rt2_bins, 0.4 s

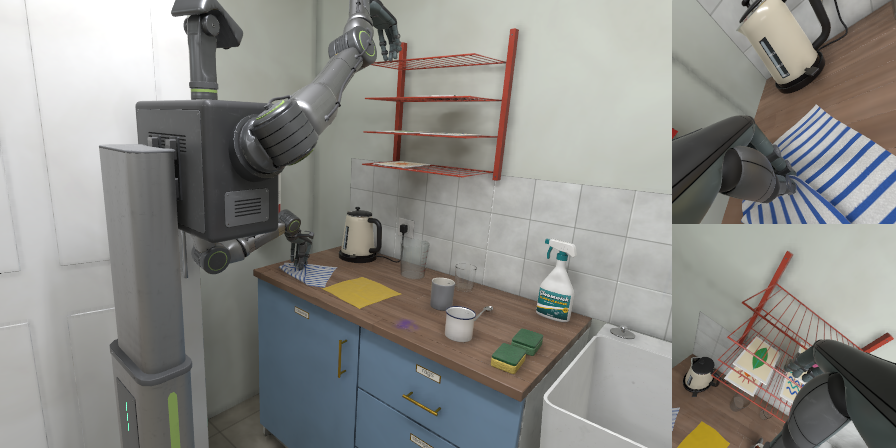R 710 35 1715, 0 0 -100, 100 0 0, 114, tips 18 -13 147, 25 124 148, 5 125 149, -15 125 145, -33 123 122. L 653 330 894, 0 6 -100, -91 -40 -2, 0, tips 17 -48 150, 25 -62 150, 5 -59 150, -15 -57 145, -33 -60 130. Camera -463 -955 1497, 69 68 -24, 70 -71 3

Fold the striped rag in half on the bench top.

0 128 128 128 128 128 128 0 128 128 128 128 128 128 128 128 128 128 128 128 128 128 128 160 127 127 128 127 125 255 128 128 128 128 128 128 128 128 128 128 128 128 128 128 128
